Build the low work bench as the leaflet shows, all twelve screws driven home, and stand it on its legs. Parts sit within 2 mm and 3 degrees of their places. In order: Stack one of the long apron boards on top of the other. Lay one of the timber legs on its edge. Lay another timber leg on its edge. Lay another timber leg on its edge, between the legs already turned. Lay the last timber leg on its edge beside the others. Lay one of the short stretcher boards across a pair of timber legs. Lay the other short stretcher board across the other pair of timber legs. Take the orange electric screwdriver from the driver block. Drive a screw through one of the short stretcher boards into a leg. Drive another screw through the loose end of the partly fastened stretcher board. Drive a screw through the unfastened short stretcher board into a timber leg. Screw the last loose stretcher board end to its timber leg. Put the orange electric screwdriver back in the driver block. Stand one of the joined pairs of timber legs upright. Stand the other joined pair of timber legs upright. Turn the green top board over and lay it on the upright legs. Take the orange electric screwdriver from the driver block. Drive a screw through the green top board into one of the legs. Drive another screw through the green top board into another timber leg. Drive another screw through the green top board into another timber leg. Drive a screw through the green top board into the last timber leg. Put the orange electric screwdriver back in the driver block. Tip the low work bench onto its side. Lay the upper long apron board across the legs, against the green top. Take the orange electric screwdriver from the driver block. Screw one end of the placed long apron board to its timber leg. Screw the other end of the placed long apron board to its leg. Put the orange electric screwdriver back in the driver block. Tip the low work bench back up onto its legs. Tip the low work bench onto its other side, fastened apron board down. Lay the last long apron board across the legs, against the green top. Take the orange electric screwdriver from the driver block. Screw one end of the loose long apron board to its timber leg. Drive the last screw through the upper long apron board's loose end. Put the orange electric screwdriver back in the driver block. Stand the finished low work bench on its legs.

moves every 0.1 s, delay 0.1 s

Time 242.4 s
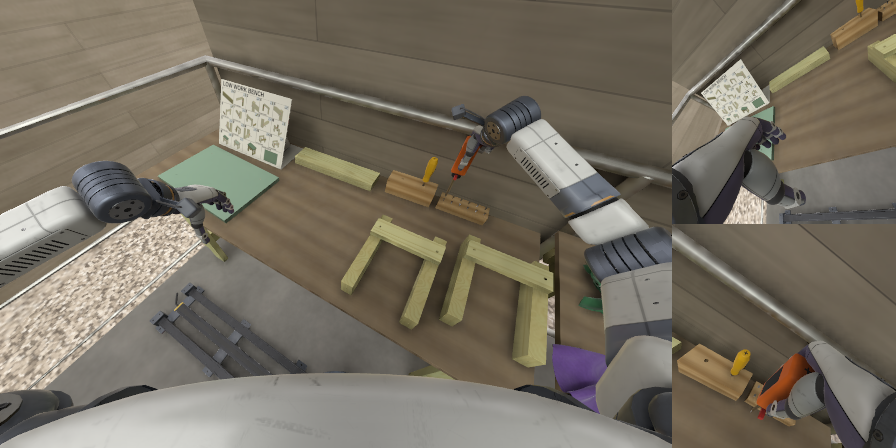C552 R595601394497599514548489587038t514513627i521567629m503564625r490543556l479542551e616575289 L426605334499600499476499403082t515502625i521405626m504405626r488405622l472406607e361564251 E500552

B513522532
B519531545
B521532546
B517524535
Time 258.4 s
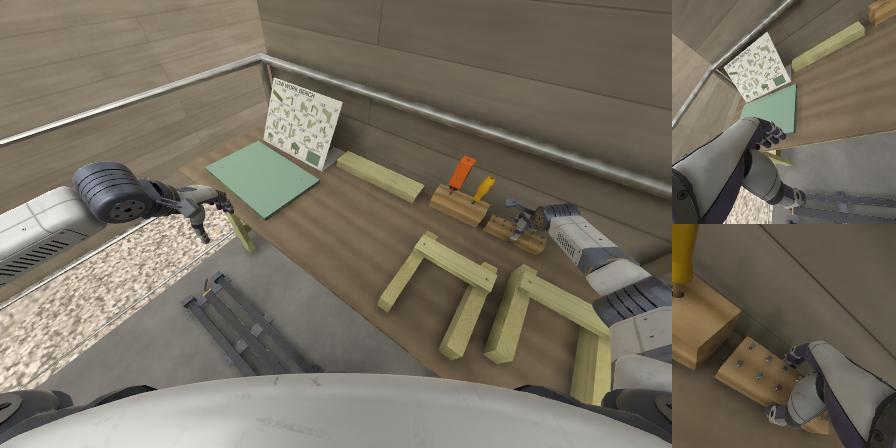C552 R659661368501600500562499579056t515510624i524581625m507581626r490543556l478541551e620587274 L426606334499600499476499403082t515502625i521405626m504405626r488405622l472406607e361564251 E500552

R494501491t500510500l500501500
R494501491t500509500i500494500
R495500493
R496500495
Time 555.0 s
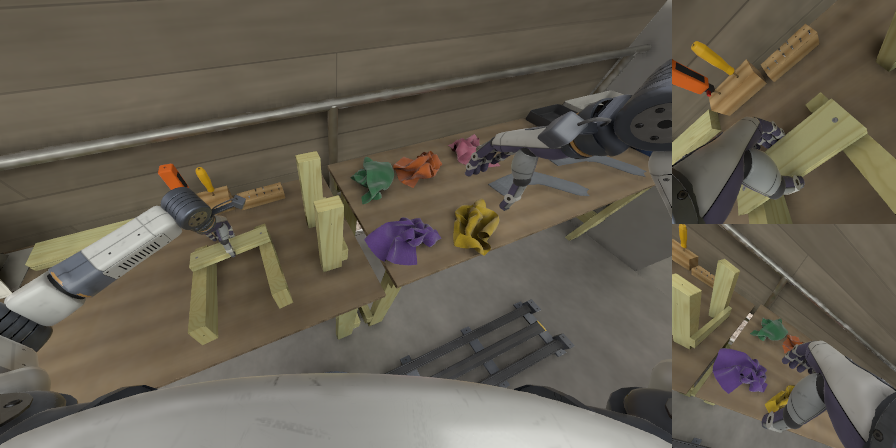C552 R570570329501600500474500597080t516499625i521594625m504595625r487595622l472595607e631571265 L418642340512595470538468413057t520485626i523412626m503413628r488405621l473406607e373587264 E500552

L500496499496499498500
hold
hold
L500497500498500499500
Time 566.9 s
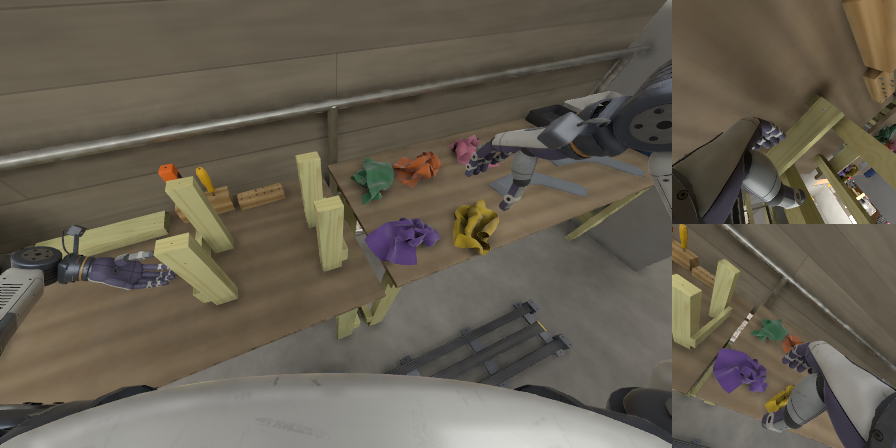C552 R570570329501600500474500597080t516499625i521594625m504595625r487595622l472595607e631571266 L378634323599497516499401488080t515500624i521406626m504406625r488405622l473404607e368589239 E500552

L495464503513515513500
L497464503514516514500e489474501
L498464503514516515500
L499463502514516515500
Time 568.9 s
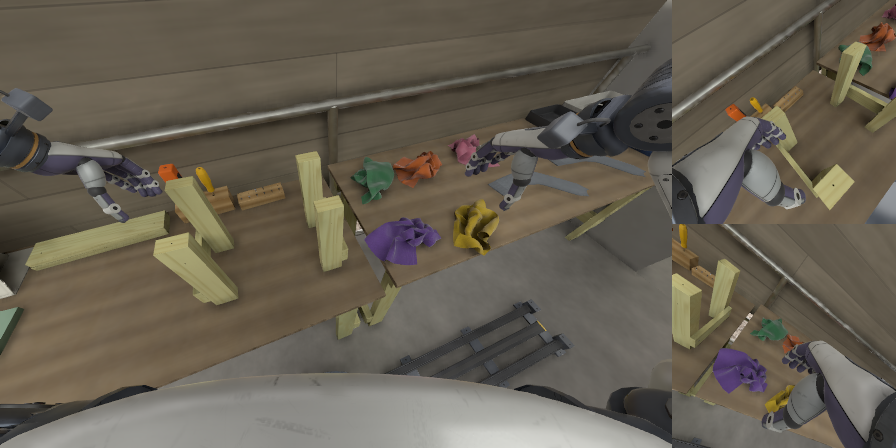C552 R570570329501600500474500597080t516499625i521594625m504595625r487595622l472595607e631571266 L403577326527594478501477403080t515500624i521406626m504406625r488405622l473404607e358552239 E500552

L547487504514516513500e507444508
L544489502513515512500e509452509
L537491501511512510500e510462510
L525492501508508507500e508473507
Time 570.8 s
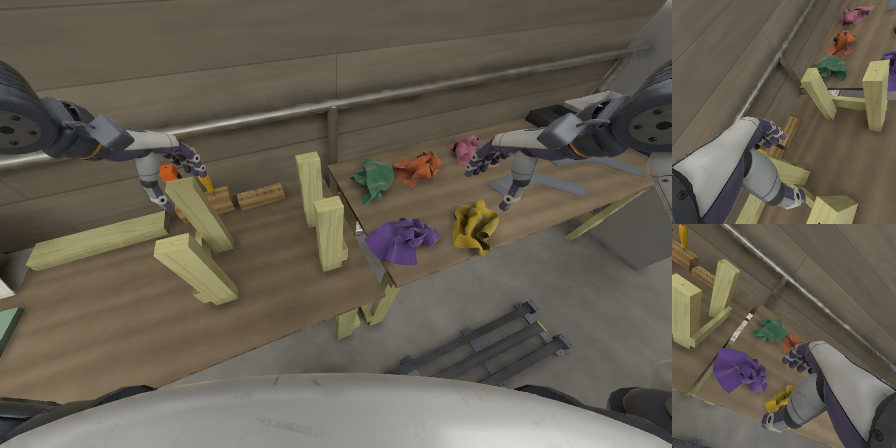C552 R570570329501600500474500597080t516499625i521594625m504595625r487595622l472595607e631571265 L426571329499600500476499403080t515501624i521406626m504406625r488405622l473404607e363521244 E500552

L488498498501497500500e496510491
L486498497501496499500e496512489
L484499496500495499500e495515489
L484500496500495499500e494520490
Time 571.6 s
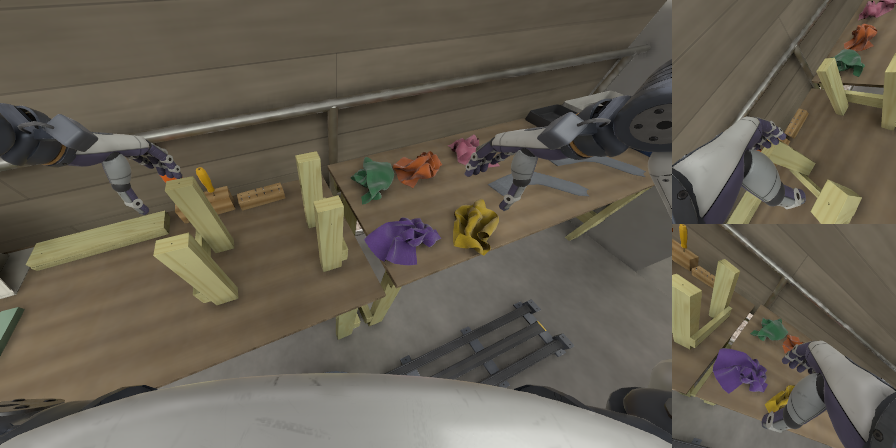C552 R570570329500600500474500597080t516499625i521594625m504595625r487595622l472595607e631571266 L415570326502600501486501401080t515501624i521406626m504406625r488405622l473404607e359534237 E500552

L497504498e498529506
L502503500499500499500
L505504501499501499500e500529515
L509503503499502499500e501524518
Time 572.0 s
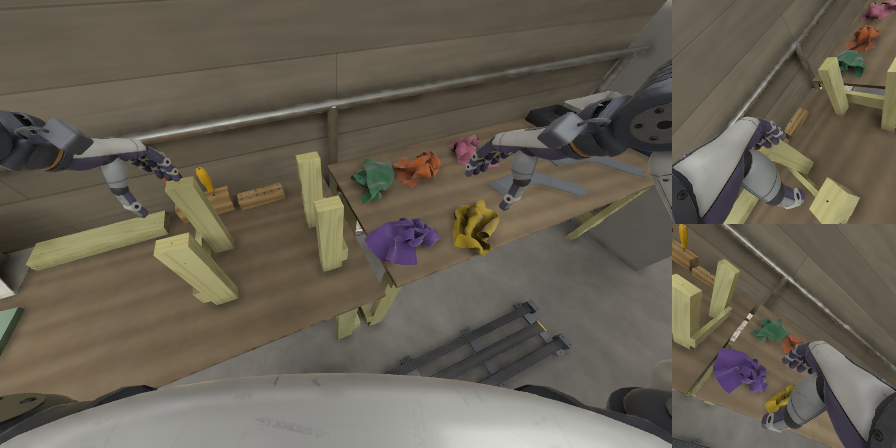C552 R570570329501600500474500597080t516499625i521594625m504595625r487595622l472595607e631571266 L414571326504600501488501401080t515501624i521406626m504406625r488405622l473404607e358547239 E500552

L512501504499504501500e502520521
L514499504500505501500e505518524
L514498504500505502500e505515523
L514498504500504502500e505511522
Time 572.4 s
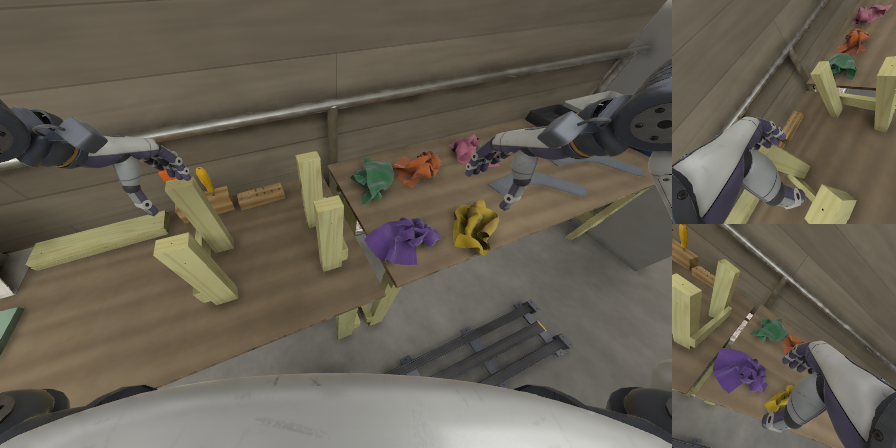C552 R570570329501600500474500597080t516499625i521594625m504595625r487595622l472595607e631571266 L419572327504600499482500402080t515501624i521406626m504406625r488405622l473404607e359555247 E500552

L513497504500504503500e504507520
L512497503500504503500e504505518
L509497503500503502500e504503515
L507498502500502501500e503502510
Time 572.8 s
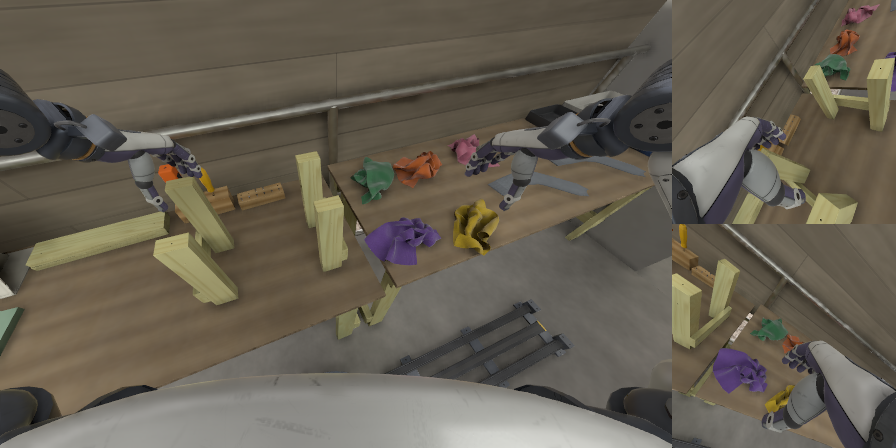C552 R570570329501600500474500597080t516499625i521594625m504595625r487595622l472595607e631571266 L424571329500600499477499403080t515501624i521406626m504406625r488405622l473404607e361559255 E500552

L504498501500501501500
hold
hold
hold
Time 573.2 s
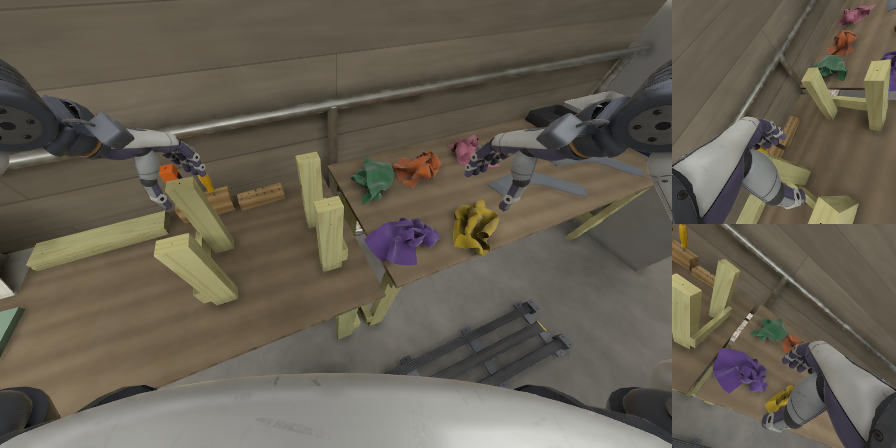C552 R570570329501600500474500597080t516499625i521594625m504595625r487595622l472595607e631571265 L426570329499600499476499403080t515501624i521406626m504406625r488405622l473404607e362559258 E500552

B500501501
B499505502
B496510503
B493516504
B492522506
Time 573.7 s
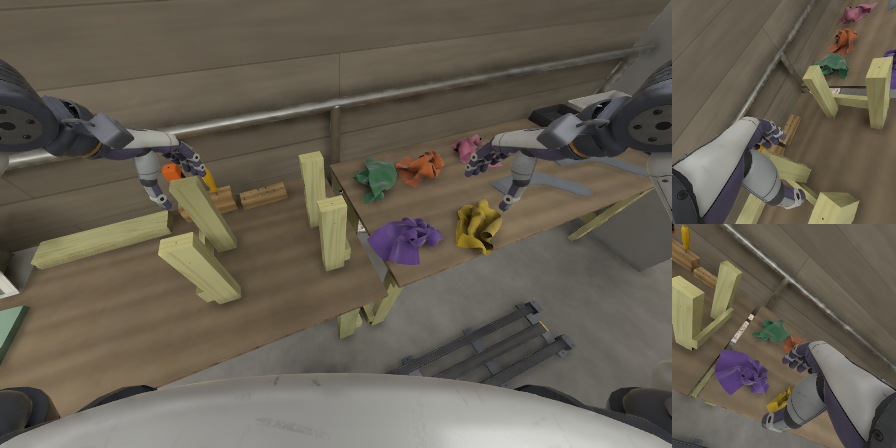C552 R570570329500600500474500597080t516499625i521594625m504595625r487595622l472595607e632571265 L425570329498600499476499403080t515501624i521406626m504406625r488405622l473404607e362559258 E500552

B490527508
B488532510
B487537511
B485542512
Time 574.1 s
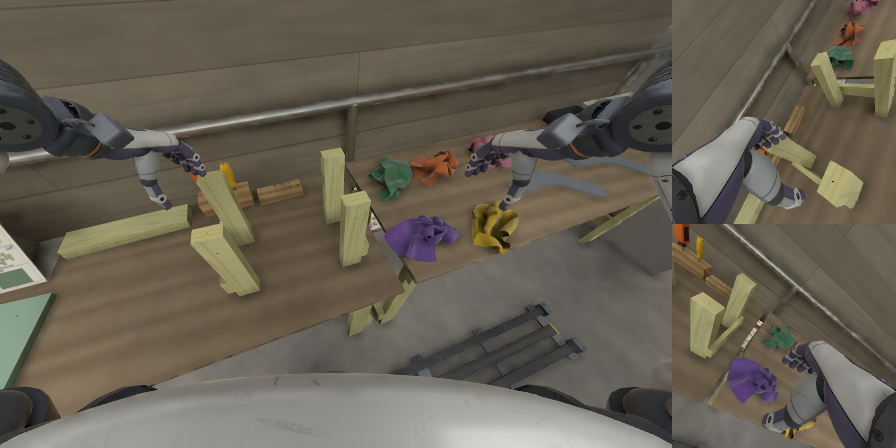C552 R570570329500600500474500597080t516499625i521594625m504595625r487595622l472595607e633571265 L425570329498600499476499403080t515501624i521406626m504406625r488405622l473404607e363559259 E500552

B484547513
B483551515
B482554516
B482558517
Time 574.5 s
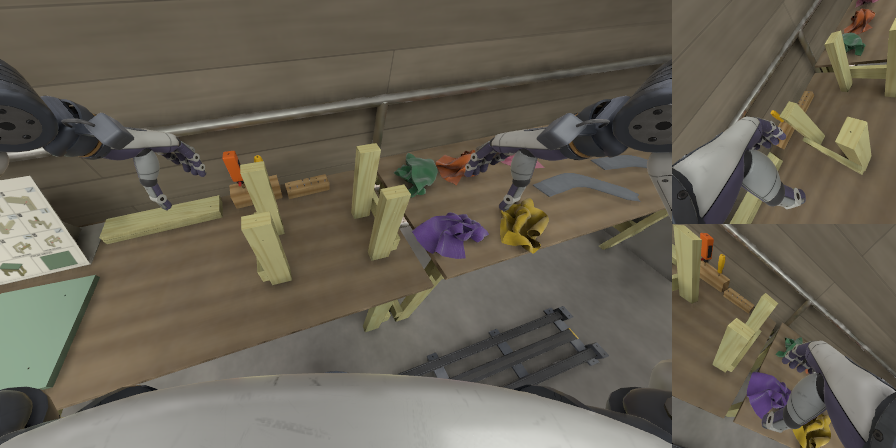C552 R570570329501600500474500597080t516499625i521594625m504595625r487595622l472595607e635571266 L425570329499600499476499403080t515501624i521406626m504406625r488405622l473404607e365559260 E500552

B482562518
B482565519
B482567519
B482570519
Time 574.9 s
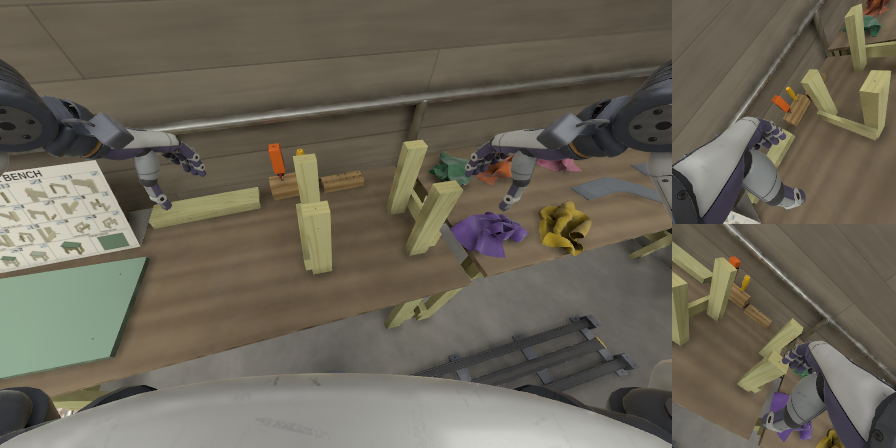C552 R570570329500600500474500597080t516499625i521594625m504595625r487595622l472595607e635571265 L425570329499600499476499403080t515501624i521406626m504406625r488405622l473404607e366559260 E500552

B483571520
B484573521
B485573521
B486574520
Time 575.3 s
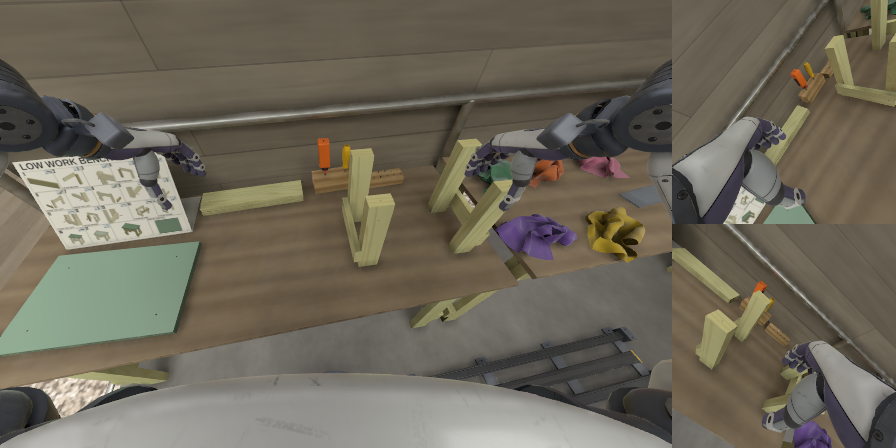C552 R570570329501600500474500597080t516499625i521594625m504595625r487595622l472595607e636571265 L425570329499600500476499403080t515501624i521406626m504406625r488405622l473404607e366559260 E500552

B487574520
B488573520
B490571520
B491569519
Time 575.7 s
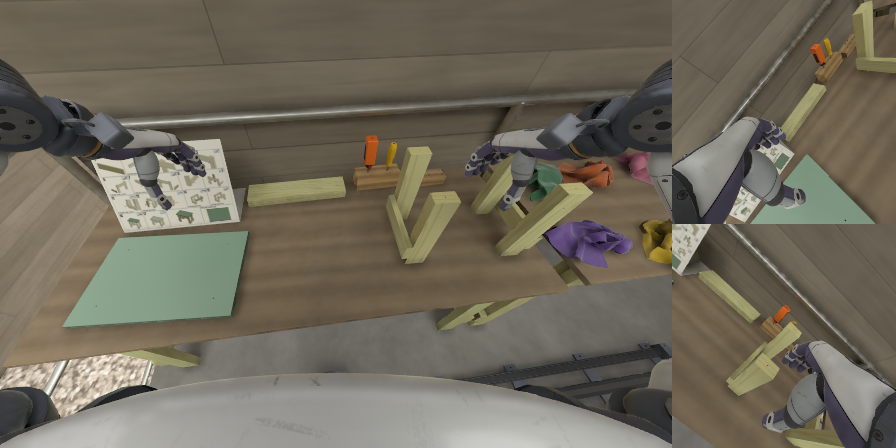C552 R570570329501600500474500597080t516499625i521594625m504595625r487595622l472595607e636571265 L426570329499600499476499403080t515501624i521406626m504406625r488405622l473404607e366559260 E500552

B492566519
B494564518
L501500500 B495562517
B496558516
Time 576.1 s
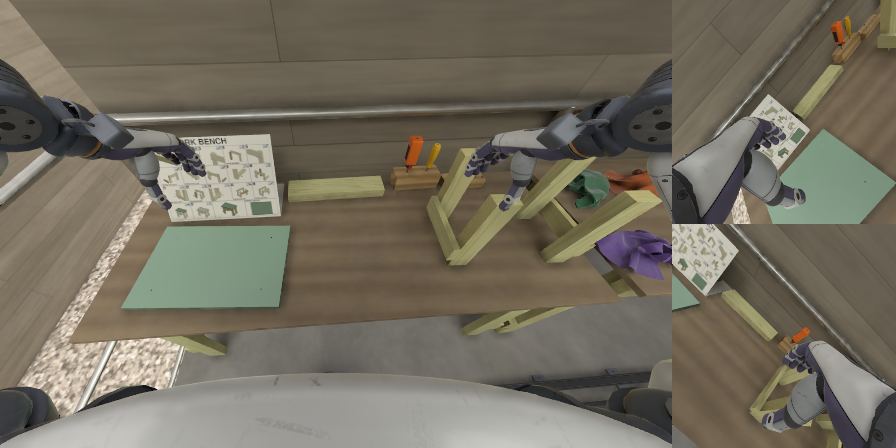C552 R570570329501600500474500597080t516499625i521594625m504595625r487595622l472595607e635571265 L426570329499600500476499403080t515501624i521406626m504406625r488405622l473404607e365559259 E500552

B497554515
B497549514
B498545512
B499540511
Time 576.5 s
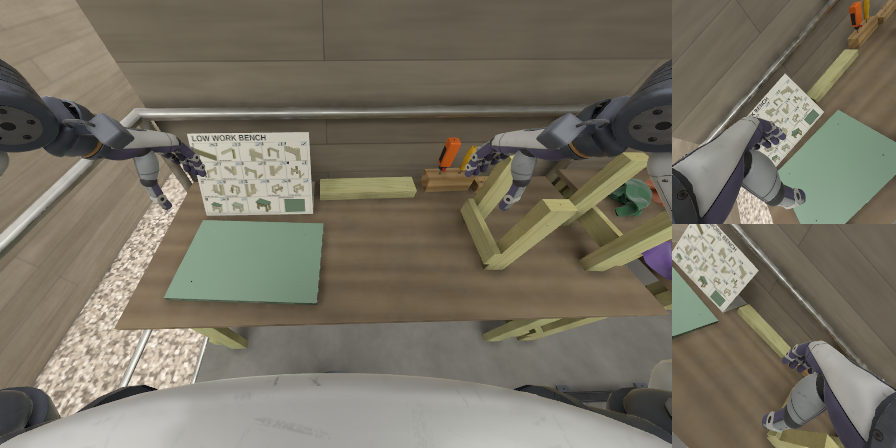C552 R570570329501600500474500597080t516499625i521594625m504595625r487595622l472595607e634571265 L426571329499600499476499403080t515501624i521406626m504406625r488405622l473404607e365559259 E500552

B500534510
B500529508
B500523506
B500517505
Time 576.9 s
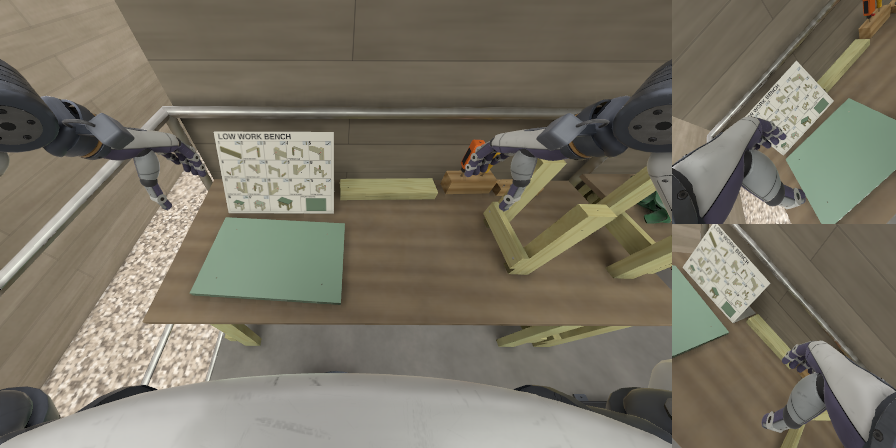C552 R570570329501600500474500597080t516499625i521594625m504595625r487595622l472595607e633571265 L426571329499600499476499403080t515501624i521406626m504406625r488405622l473404607e364559258 E500552

B500512504
B500506502
hold
hold
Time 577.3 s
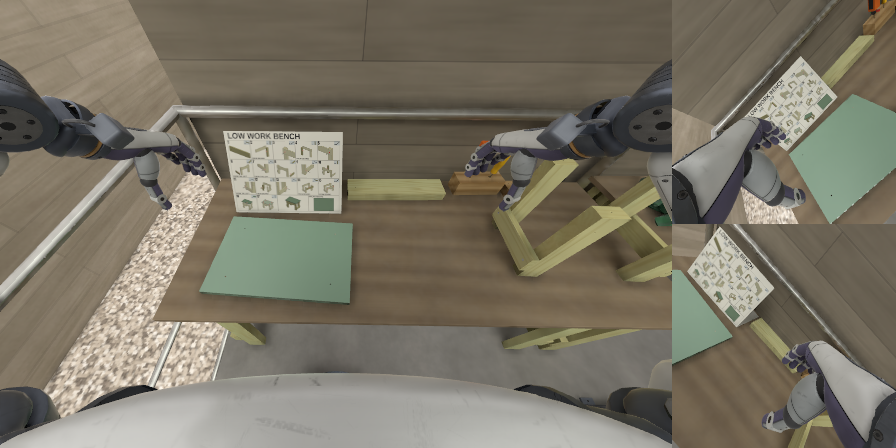C552 R570570329501600500474500597080t516499625i521594625m504595625r487595622l472595607e632571265 L426571329499600499476499403080t515501624i521406626m504406625r488405622l473404607e362559258 E500552

hold
hold
hold
R496505501t499507500i500492500m500492500r500494500l500494502 L496505502t500491500i500506500m500507500r500507500l500512503
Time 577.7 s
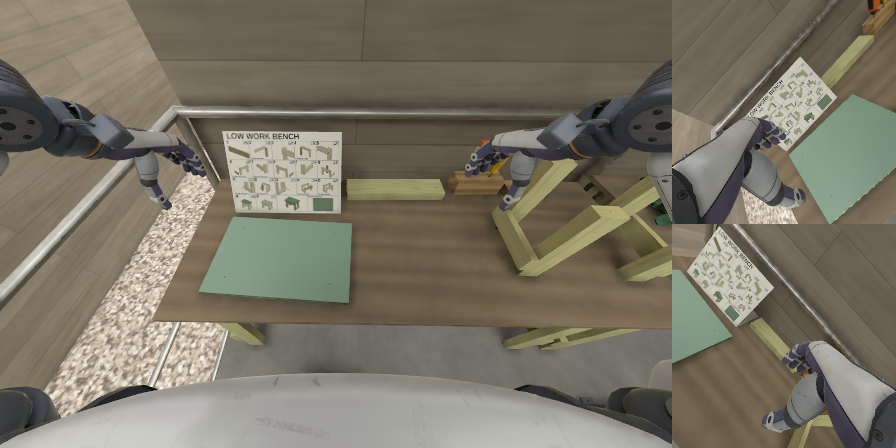C552 R570570329500600500474500597080t516499625i521594625m504595625r487595622l472595607e631571265 L425570329499600499476499403080t515501624i521406626m504406625r488405622l473404607e361560258 E500552

R492512503t499512500i500487500m500488500r500489500l500488502 L494511504t500487500i500511500m500512500r500512500l500518503
R485522505500501500500t500511500i500487500m500488500r500489500l500487501 L490522506500501500500t500487500i500511500m500512500r500512500l500516501
R479530506t500510500i500487500m500488500r500489500l500490500 L485531508t500488500i500511500m500512500r500512500l500511500
R472538507500501500500t500510500i500488500m500488500r500488500l500490500 L481539510500501500500t500490500i500511500m500512500r500512500l499510500
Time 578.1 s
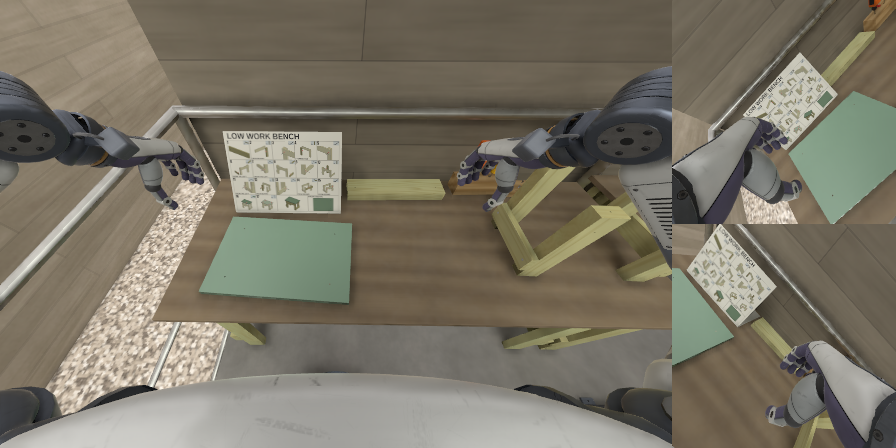C552 R566576330501600500475500597056t515510625i521580625m504582625r487584622l473581609e630573267 L422577331499600499475499403055t515487624i521417626m504418625r488418622l473423609e361559255 E500552

R469543507500501500500t500510500i500488500m500488500r500488500l500488500 L478543511t500491500i500512500m500512500r500512500l500511500
R466546507500501500500t500510500i500488500m500488500r500487500l500489500 L477548513501501500500t500491500i500513500m500512500r500512500l500504500
R466546508500502500500t500510500i500495500m500490500r500488500l500496500 L478549514t500491500i500512500m500506500r500507500l500504500
R465547509t500511500i500495500m500495500r500494500l500496500 L478549515501502500500t500491500i500507500m500506500r500505500
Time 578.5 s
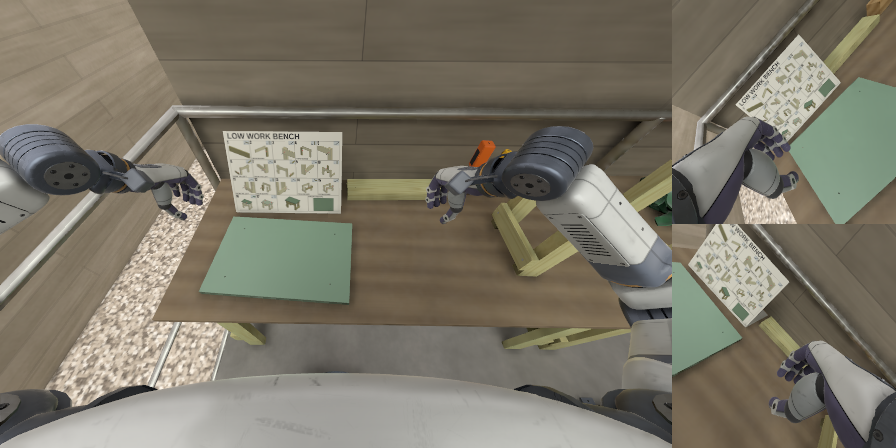C552 R553594333501600500476500597028t515522625i521565625m504566625r487568622l473568609e624583271 L414595336499600499473499404028t515476624i521433626m504433626r488433622l473433609e359556246 E500552

R465549509t500504499i500496500m500499500r500497499 L478548516t500496499i500504499m500503499r500504500
R466547508501501500500t502519493i499487496m500494498 L478547515t502481494i499512496m500509498r500503500
R467545506501502500500t501506498i500497499m500498499r500499500 L478546513500501500500t500495499i500504499m500502499
R467544505t502518494i500493497m500495498 L477546515t501484494i500509497m500504498
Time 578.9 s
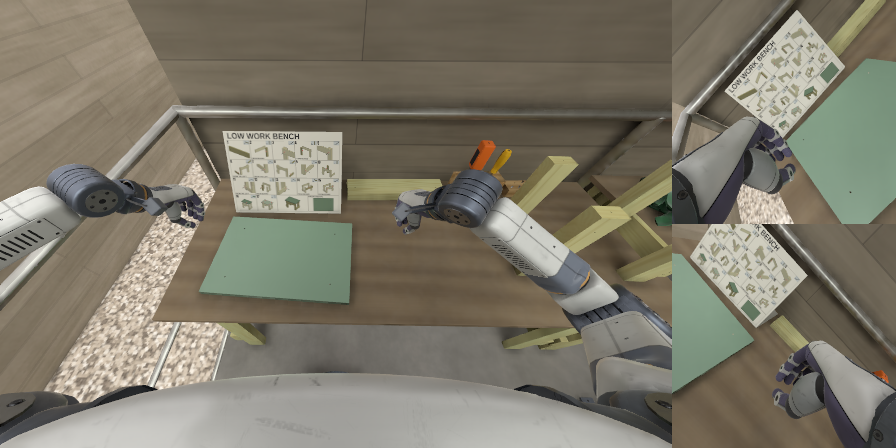C552 R540613336501600500478500598005t516538621i521555623m504560624r487563621l473565609e614595274 L405614342499600500472499404004t516461622i521444624m504441624r488438622l472435609e359559245 E500552

R468544505500502500500t499495502i500504501m500501501 L478546517501502500500t499508503i500493502m500497501
R468545507t500507498i500496499m500497500 L477545517i500493502
R468545509501501500500t499489504i500507502m500503502 L478543514
R471542507501501500500i500506502 L479540510500501500500
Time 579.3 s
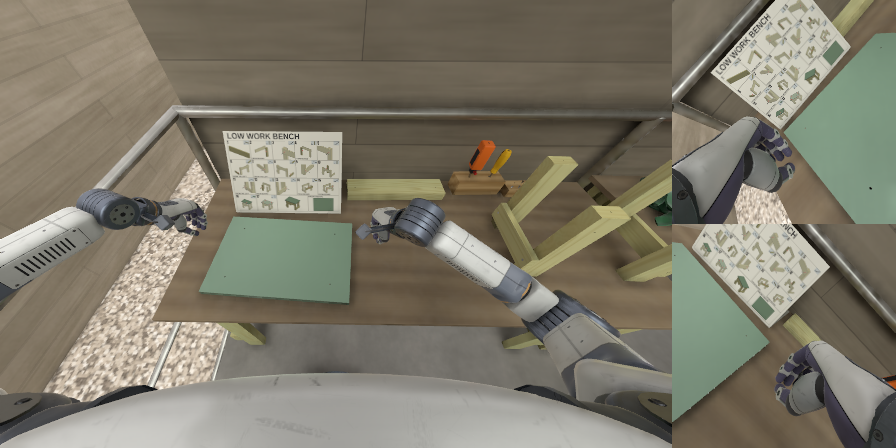C552 R526631339501600500480500598000t516542621i521555623m504558624r487563622l473565609e603606275 L396632348499600500470499405012t515466624i521439625m504439625r488438622l472435609e361568248 E500552

R476536504 L482536508
R484527502500501500500m500501500 L487526505
R490517502 L492516503
R496508501 L496507502
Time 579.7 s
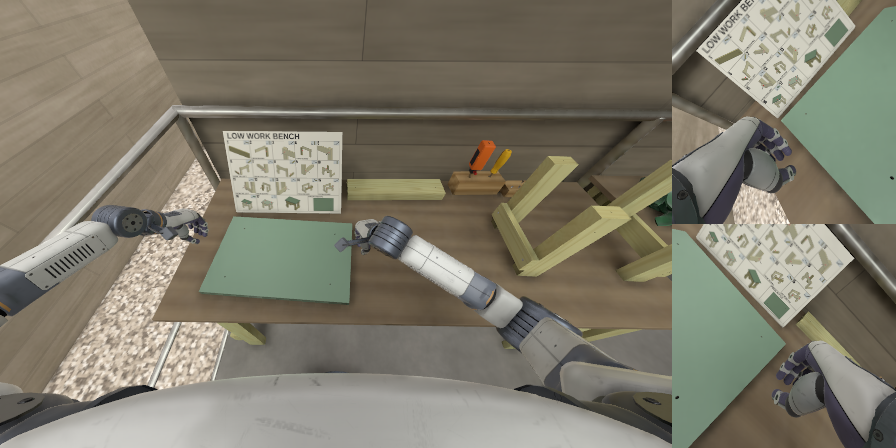C552 R518644341501600500481500598015t515532624i521562625m504562625r487563622l473565609e594613275 L389645351499600500469499405014t515468624i521438625m504438625r488438622l472435609e364575251 E500552

R499503500
hold
hold
hold
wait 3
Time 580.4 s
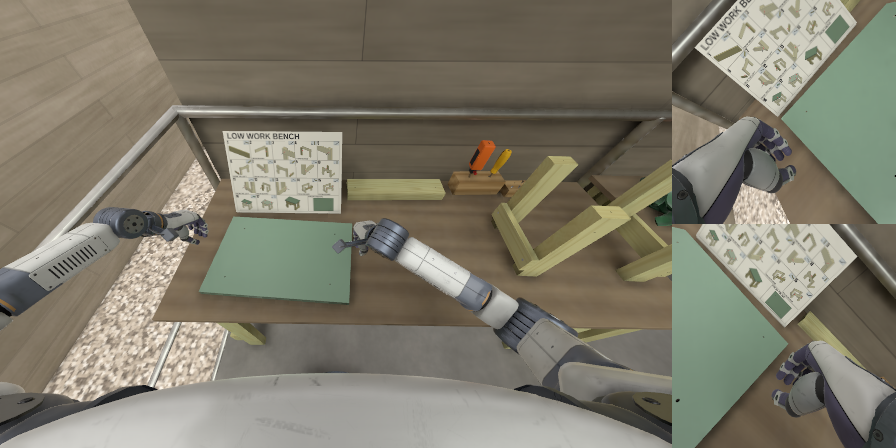C552 R517646341501600500481500598015t515532624i521562625m504562625r487563622l473565609e593614274 L389647352499600500469500405015t515468624i521438625m504438625r488438622l472435609e364576252 E500552

L501500500
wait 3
R500507500 L500507500
R500515500 L500515501
R499524500 L501526500
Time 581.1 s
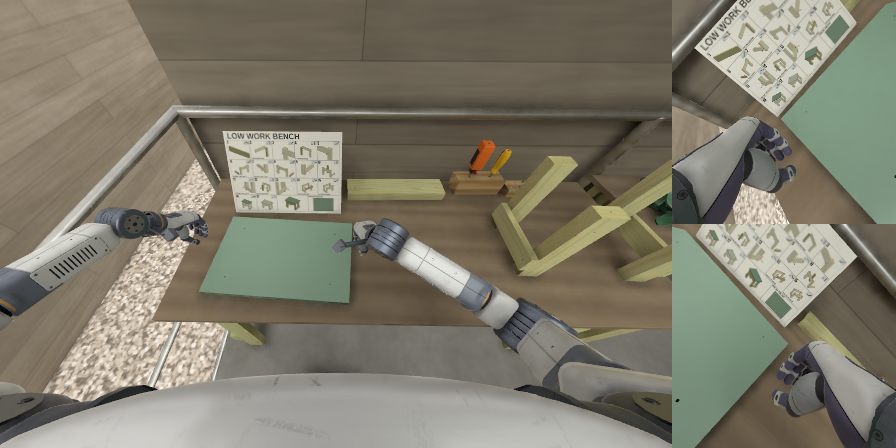C552 R517646341501600500481500598015t515532624i521562625m504562625r487563622l473565609e593614274 L389647352499600500469500405015t515468624i521438625m504438625r488438622l472435609e364577252 E500552

R498529501e499504494 L502531500e507513505
R498530501 L502531499
R498526502 L501525500
R499519500 L500518500
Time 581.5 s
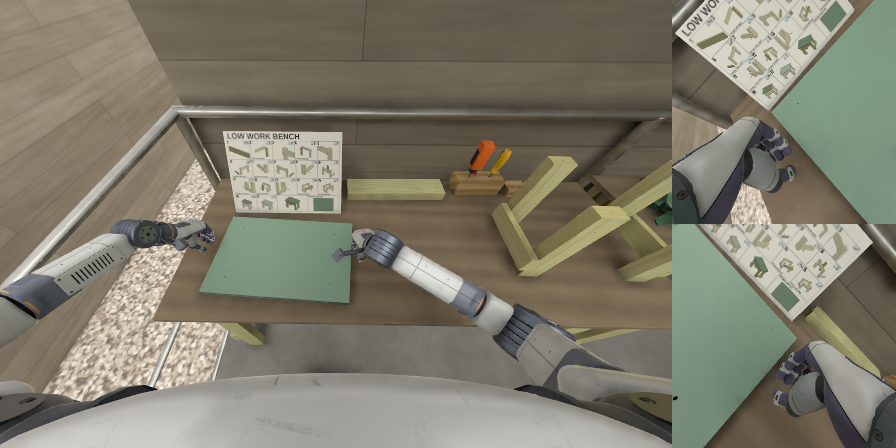C552 R517656341501600500481500598015t515532624i521562625m504562625r487563622l473565609e592616272 L389657352499600500469499405015t515468624i521438625m504438625r488438622l472435609e367582254 E500552

R500512500 L500512500
R501506500 L500506500
R500503500
hold
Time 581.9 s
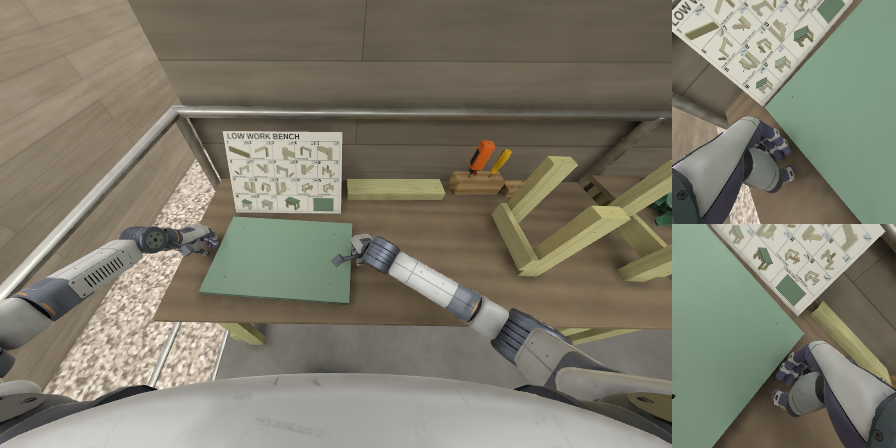C552 R516663341501600500481500598015t515532624i521562625m504562625r487563622l473565609e591617270 L390664352499600500469499405015t515468624i521438625m504438625r488438622l472435609e369585254 E500552

hold
hold
R498500500 L502500500
R496500501 L504500499
R494501500 L507500498
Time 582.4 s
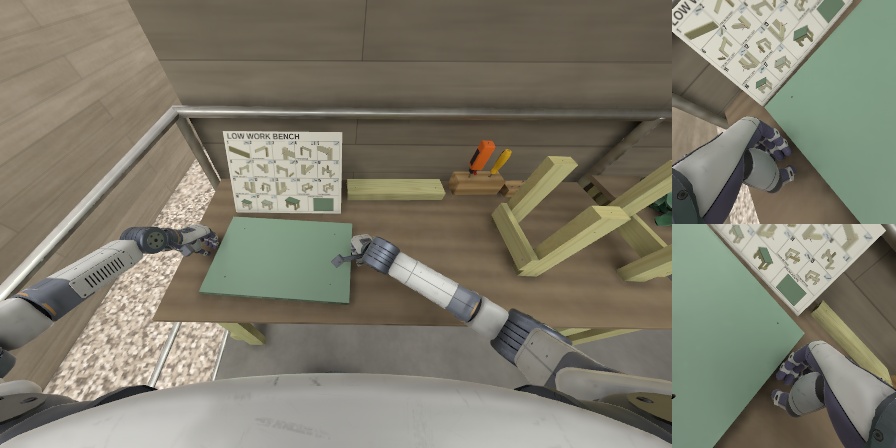C552 R516663341501600500481500598015t515532624i521562625m504562625r487563622l473565609e591617270 L390664352499600500469500405015t515468624i521438625m504438625r488438622l472435609e369585254 E500552

R494501499 L509500497
R499500495 L512500495
R504500492 L515500492
R512500487 L520500486
